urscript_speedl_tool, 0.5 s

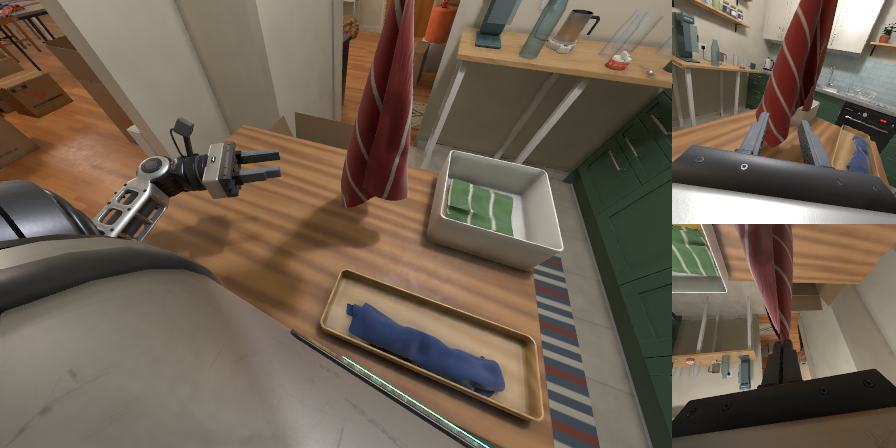R 80 16 359, 4 74 67, -100 0 6, 2. L -125 294 361, 98 0 19, 19 0 -98, 42. Base. Head 29 54. Camera 1340, 0 81 58, 100 0 0

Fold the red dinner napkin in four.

speedl(in_tool([-0.027, 0.013, -0.025, 0.00, 0.00, 0.00]), a=5) # right
rq_move(255) # right
speedl(in_tool([0.050, 0.018, 0.009, -0.03, -0.37, 0.00]), a=5) # left
rq_move(161) # left
set_base([0.000, 0.000, 0.000])
set_head([0.00, 0.00])
